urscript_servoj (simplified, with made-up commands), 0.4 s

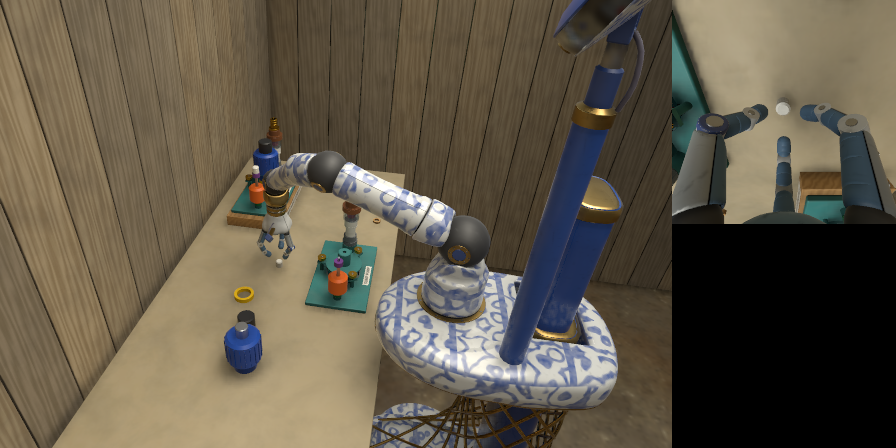R joints 13 70 -35 68 42 54 -23, 558 -303 61, 0 0 -100, 85 -52 0, 43, tips 0 -29 147, 25 15 146, -26 15 147. Torso joints 593. Base. Camera 223 904 1042, 10 -81 -57, -99 -15 3
servoj([0.2231, 1.2246, -0.6140, 1.1877, 0.7392, 0.9428, -0.4001])
rq_move(177)
set_thumb([0.000, -0.029, 0.147])
set_index([0.025, 0.015, 0.146])
set_middle([-0.026, 0.015, 0.147])
set_torso([0.593])
set_base([0.000, 0.000, 0.0000])

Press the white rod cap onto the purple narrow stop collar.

servoj([0.2353, 1.2605, -0.5977, 1.1702, 0.7466, 0.9169, -0.4029])
set_thumb([0.000, -0.030, 0.147])
set_index([0.026, 0.015, 0.146])
